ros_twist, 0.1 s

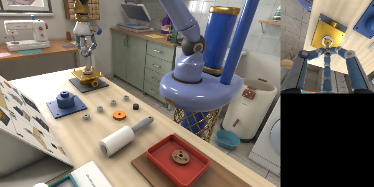R 448 -349 164, 0 0 -100, 99 -12 0, 15, tips 0 -15 146, 15 8 146, -13 8 146. Base. Camera 801 448 410, -60 -64 -48, -75 65 6

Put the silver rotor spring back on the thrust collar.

twist: {linear: {x: 0.001, y: -0.001, z: -0.027}, angular: {x: 0.00, y: 0.00, z: 0.00}}
gripper: {position: 0.000}
thumb: {thumb_x: 0.000, thumb_y: 0.000, thumb_z: 0.000}
index: {index_x: -0.009, index_y: 0.011, index_z: -0.001}
middle: {middle_x: 0.000, middle_y: 0.000, middle_z: 0.000}
cmd_vel: {linear: {x: 0.000, y: 0.000}, angular: {z: 0.00}}
